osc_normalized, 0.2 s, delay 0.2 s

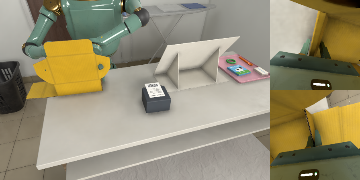R 510 -209 797, 26 1 -97, 4 -100 0, 2. L 473 19 805, -1 0 -100, 7 -100 0, 33. Base. Camera 1351 127 1400, -78 9 -62, 12 99 -1

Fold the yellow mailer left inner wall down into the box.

[0.000, 0.000, 0.000, 0.000, 0.000, 0.000, 1.00, 0.004, 0.002, 0.000, 0.000, 0.000, 0.000, 0.40, 0.000, 0.000, 0.000]
